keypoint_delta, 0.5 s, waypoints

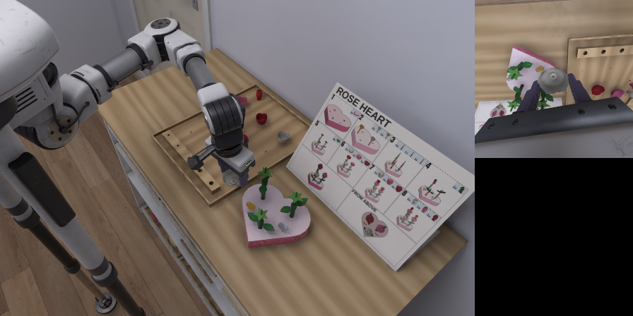R -9 685 528, 9 99 10, -73 -1 68, 54. Base. Camera 858, 0 76 65, 100 0 0

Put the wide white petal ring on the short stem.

R563491449496500533486501481 B500500500
